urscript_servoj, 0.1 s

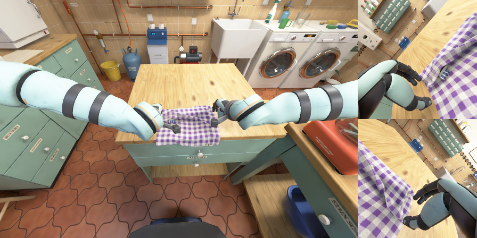R joints 115 75 -105 130 60 -75 121, 543 -182 878, 20 0 -98, 98 1 20, 37, tips 12 15 104, 18 64 105, 4 65 105. L joints 118 49 -101 124 73 -92 141, 526 52 876, 20 0 -98, -98 -1 -20, 36, tips 12 -15 104, 18 -64 105, 3 -64 105. Torso joints 141. Base. Head -3 34. Camera 220 -5 1244, 64 -4 -76, -5 -100 1
servoj([2.0013, 1.3007, -1.8360, 2.2727, 1.0536, -1.3031, 2.1135]) # right
rq_move(137) # right
set_thumb([0.012, 0.015, 0.104]) # right
set_index([0.018, 0.064, 0.105]) # right
set_middle([0.004, 0.065, 0.105]) # right
servoj([2.0605, 0.8593, -1.7562, 2.1634, 1.2819, -1.6102, 2.4549]) # left
rq_move(140) # left
set_thumb([0.012, -0.015, 0.104]) # left
set_index([0.018, -0.064, 0.105]) # left
set_middle([0.003, -0.064, 0.105]) # left
set_torso([0.141])
set_base([0.000, 0.000, 0.0000])
set_head([-0.0521, 0.6004])

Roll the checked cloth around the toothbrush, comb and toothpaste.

servoj([2.0295, 1.3093, -1.8295, 2.2428, 1.1640, -1.2634, 2.0231]) # right
rq_move(130) # right
set_thumb([0.012, 0.013, 0.104]) # right
set_index([0.018, 0.065, 0.105]) # right
servoj([2.0736, 0.8748, -1.7353, 2.1333, 1.3607, -1.5600, 2.3666]) # left
rq_move(129) # left
set_thumb([0.013, -0.013, 0.104]) # left
set_index([0.018, -0.066, 0.105]) # left
set_middle([0.003, -0.066, 0.105]) # left
set_torso([0.144])
set_head([-0.0524, 0.6018])
